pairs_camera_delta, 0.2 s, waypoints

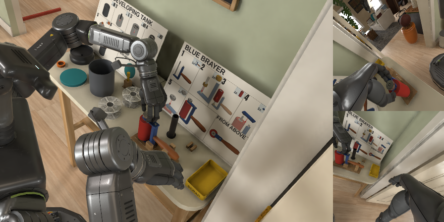R -40 161 645, -14 68 72, 89 -23 40, 96, tips 15 -12 123, 21 106 124, 4 106 125, -13 107 122, -28 104 102. L -68 9 1008, -15 67 72, -45 -70 56, 36, tips 15 -21 124, 24 -73 125, 6 -72 125, -10 -40 66, -21 -39 60. Base. Camera 887, 15 -68 -72

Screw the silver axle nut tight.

R: position x=+1 y=+0 z=+0 rotation rx=-0.3 ry=-0.2 rz=+0.0 thumb thumb_x=+0 thumb_y=+0 thumb_z=+0 index index_x=+0 index_y=+0 index_z=+0 middle middle_x=+0 middle_y=+0 middle_z=+0 ring ring_x=+0 ring_y=+0 ring_z=+0 | L: position x=+0 y=+0 z=-1 rotation rx=+3.5 ry=-16.4 rz=-17.9 grip=-5 thumb thumb_x=+0 thumb_y=-1 thumb_z=+0 index index_x=+0 index_y=+1 index_z=+0 middle middle_x=+0 middle_y=+1 middle_z=+0 ring ring_x=+0 ring_y=+0 ring_z=-1 little little_x=+0 little_y=+1 little_z=+0 | base forward=+0 left=+1 turn_left=+0.0
